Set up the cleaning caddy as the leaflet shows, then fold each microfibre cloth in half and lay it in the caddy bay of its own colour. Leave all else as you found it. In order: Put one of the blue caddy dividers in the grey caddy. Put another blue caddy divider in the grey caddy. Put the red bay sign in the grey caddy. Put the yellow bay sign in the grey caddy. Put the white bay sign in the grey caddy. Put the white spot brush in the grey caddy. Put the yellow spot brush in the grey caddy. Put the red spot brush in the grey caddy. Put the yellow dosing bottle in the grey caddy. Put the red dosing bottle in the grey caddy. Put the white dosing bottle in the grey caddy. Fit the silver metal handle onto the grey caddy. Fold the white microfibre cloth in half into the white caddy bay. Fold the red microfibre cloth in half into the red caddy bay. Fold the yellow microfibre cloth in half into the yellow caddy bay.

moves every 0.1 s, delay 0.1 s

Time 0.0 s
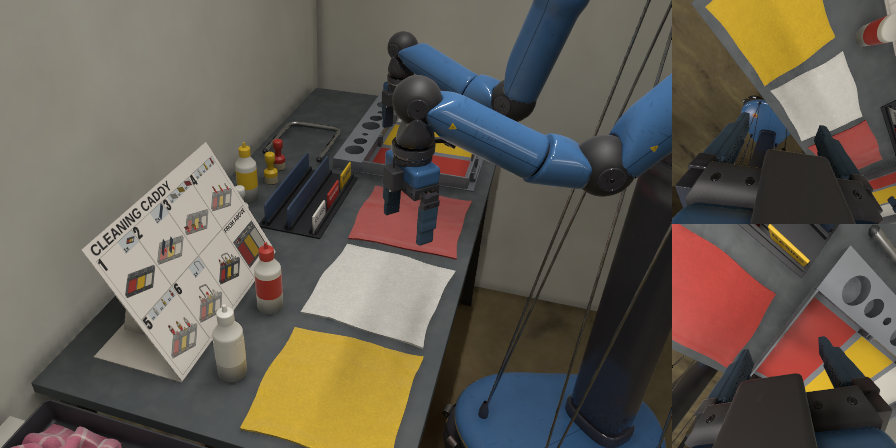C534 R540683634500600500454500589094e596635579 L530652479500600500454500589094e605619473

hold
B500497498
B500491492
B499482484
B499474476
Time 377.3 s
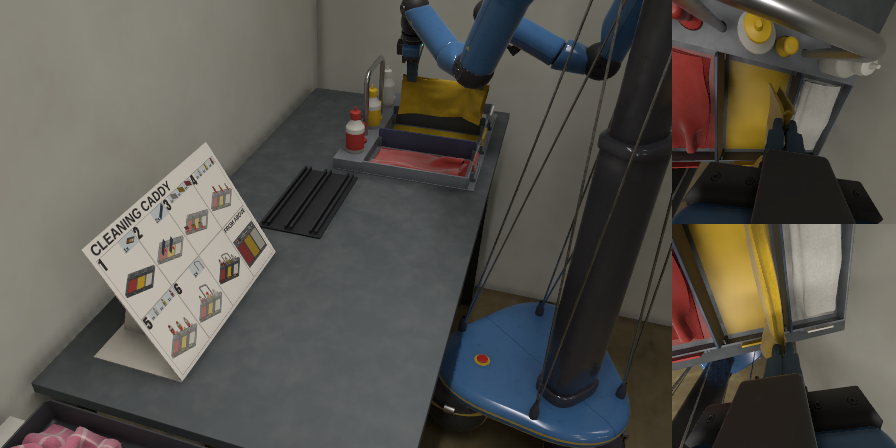C534 R603674694507597523526476593005e670639650 L556673707506597523525476594007e582633621

R502499506500501500500 L502499507500501500500
R503499510 L503498512
R504499513500501500500 L505498516500501500500
R505499515500502500500 L506498517500502500500
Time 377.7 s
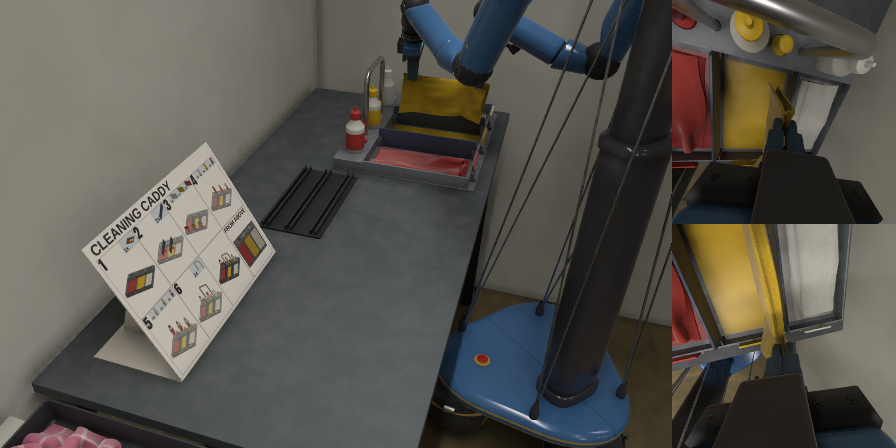C534 R604673697507597523526476593005e670638650 L557673710507597523526476594007e581632624

R505498515500502500500 L505498518
R506498515 L505498517500502500500
R506498515500502500500 L505498517
R506498515 L505498518501501501500
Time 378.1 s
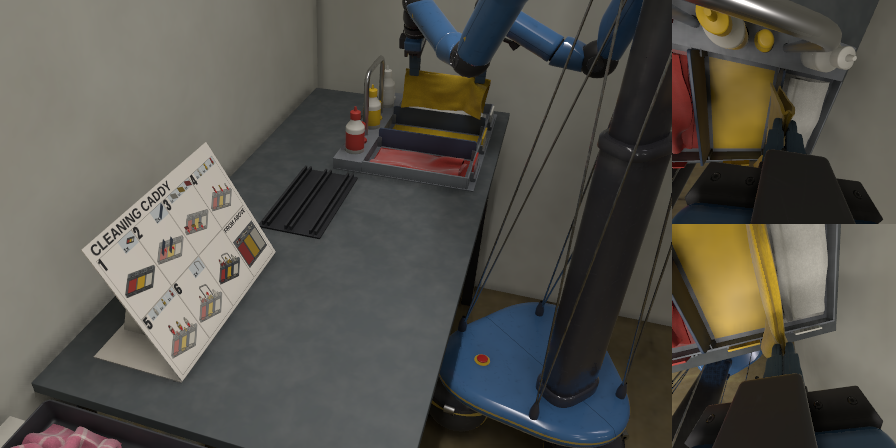C534 R607673705507597523529476593005e669638653 L559672719507597522528476593007e581628632

R505498515501502500500 L505499518501502501500
R505500515 L506500518500502500500
R506503514500502500500 L506503517
R505507512 L505507514500501500500
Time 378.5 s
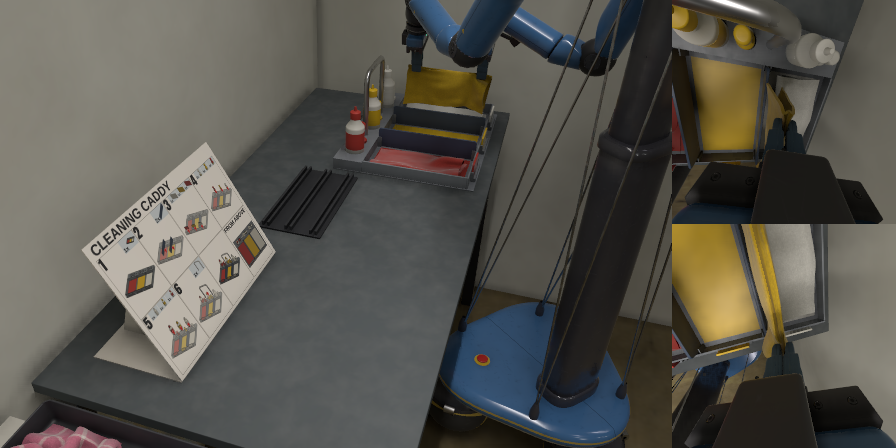C534 R609672710508597523531475592005e668638655 L562672726507597523530476592007e581625637

R504511510 L504511510
R503515507 L503515507
R502516504 L501516504
R501516501 L500516501
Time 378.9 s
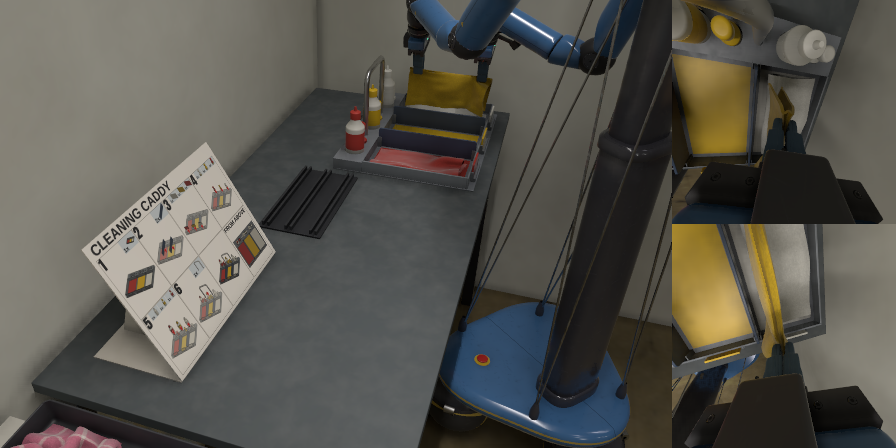C534 R610678715508597523532476592005e669638656 L564678731508597522531477592007e581621642

R500515497 L499515497
R497513492 L497513492
R494511488 L495510488
R494510486 L494508486
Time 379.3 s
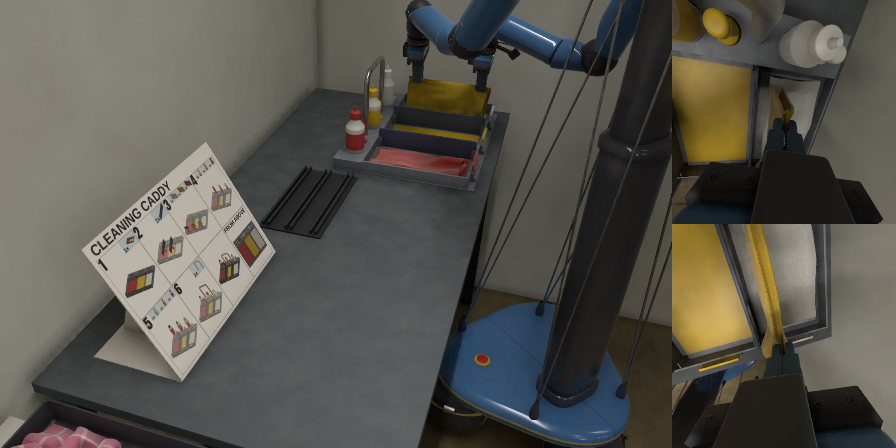C534 R610684714508597523532476592005e670638655 L563684730508597522531477592007e581622640

R494509485499500500500 L494509485
R494508486 L494509485
R494508487 L494509486
R494509487 L494508487499500501500
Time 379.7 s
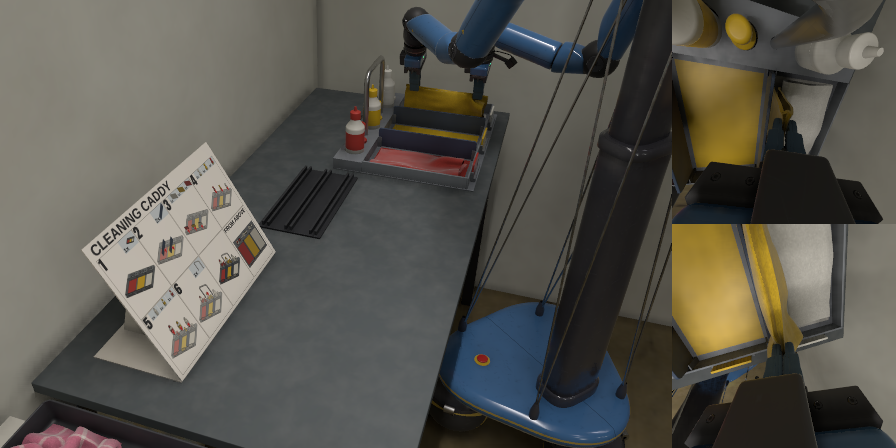C534 R607688708508597522532476592005e670638653 L560688724508597522531476592007e581626635

R494509486 L494509486
R494508486 L494509486
R495508485 L494509485
R495509485499500500500 L494508485
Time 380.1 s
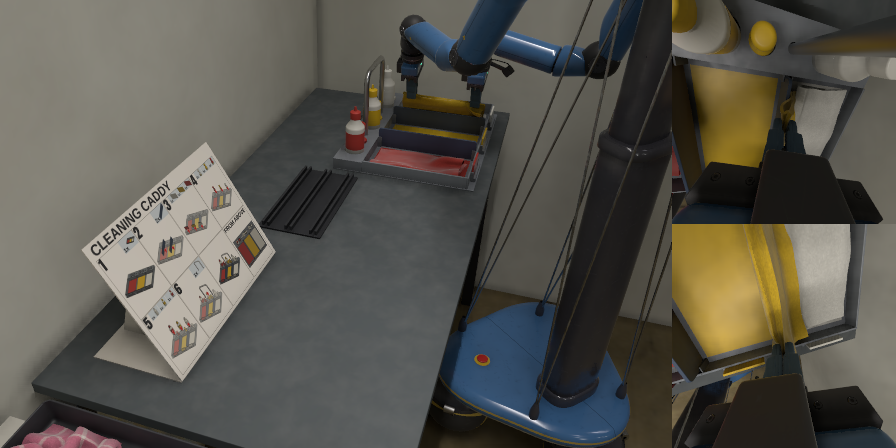C534 R604693701508597522532476592005e670639651 L557693717507597522531477592007e581630629

R495509486 L494509485
R494509487 L494510487499501500500
R494510486499501501500 L495511487
R495510486 L495510488
